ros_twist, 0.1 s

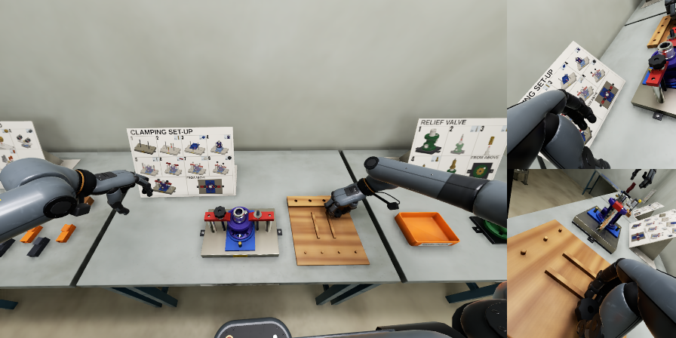R 487 -360 36, 0 0 -100, 5 100 0, 29, tips 16 22 123, 25 68 124, 6 68 124, -13 41 60. L 459 320 223, 0 0 -100, -85 53 0, 57, tips 17 -10 124, 27 -84 125, 6 -84 125, -13 -40 67. Base. Head -4 47. Camera 130 -5 688, 68 -4 -73, -6 -100 0

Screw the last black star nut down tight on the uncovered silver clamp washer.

right_twist: {linear: {x: 0.001, y: -0.001, z: 0.091}, angular: {x: 0.00, y: 0.00, z: 0.00}}
right_gripper: {position: 0.015}
right_thumb: {thumb_x: 0.000, thumb_y: 0.000, thumb_z: 0.000}
right_index: {index_x: 0.000, index_y: 0.000, index_z: 0.000}
right_middle: {middle_x: 0.000, middle_y: 0.000, middle_z: 0.000}
right_ring: {ring_x: 0.000, ring_y: 0.000, ring_z: 0.000}
left_twist: {linear: {x: 0.000, y: 0.000, z: 0.000}, angular: {x: 0.00, y: 0.00, z: 0.00}}
left_gripper: {position: 0.057}
left_thumb: {thumb_x: 0.000, thumb_y: 0.000, thumb_z: 0.000}
left_index: {index_x: 0.000, index_y: 0.000, index_z: 0.000}
left_middle: {middle_x: 0.000, middle_y: 0.000, middle_z: 0.000}
left_ring: {ring_x: 0.000, ring_y: 0.000, ring_z: 0.000}
cmd_vel: {linear: {x: 0.000, y: 0.000}, angular: {z: 0.00}}
head: {pan: 0.00, tilt: 0.00}
